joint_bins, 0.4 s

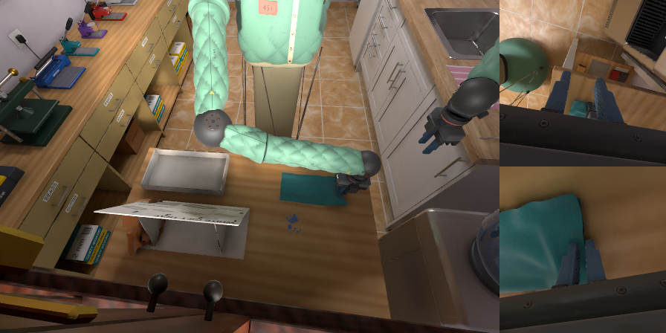R joints 69 -3 -103 85 69 -81 95, 590 302 14, 0 -6 -100, 4 100 -6, 10. L joints 25 92 -40 129 82 -77 -49, 507 515 228, 0 0 -100, 100 3 0, 33. Torso joints 820. Base. Camera 1025 19 868, -52 -10 -85, -11 99 -5

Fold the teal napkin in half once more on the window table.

130 129 126 129 130 129 129 16 128 128 128 128 129 128 128 76 127 128 128 128
